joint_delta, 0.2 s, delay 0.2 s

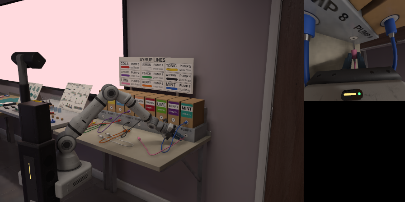R joints 43 38 96 -124 22 69, 564 -561 38, 38 -78 -50, -13 -58 81, 16. Torso joints 340. Base. Camera -1031 -1123 639, 88 43 -20, 44 -90 0

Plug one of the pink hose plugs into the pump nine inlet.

R492502484553502448484 B500500500
